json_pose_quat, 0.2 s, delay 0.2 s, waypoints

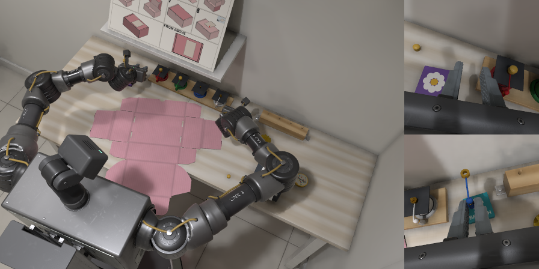R 689 -280 862, 76 -5 -64, -7 -100 0, 10. L 732 190 861, 80 5 -60, 7 -100 0, 28. Camera -146 -412 2138, 46 16 -87, 38 -93 3
{"right": {"position": [0.689, -0.280, 0.862], "rotation": [0.015, 0.906, -0.032, 0.422], "gripper": 0.010}, "left": {"position": [0.732, 0.190, 0.861], "rotation": [0.013, -0.893, -0.030, -0.448], "gripper": 0.028}}

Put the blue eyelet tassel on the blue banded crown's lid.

{"right": {"position": [0.685, -0.218, 0.862], "rotation": [0.013, 0.906, -0.030, 0.423], "gripper": 0.000}, "left": {"position": [0.756, 0.264, 0.841], "rotation": [0.058, -0.886, -0.121, -0.444]}}
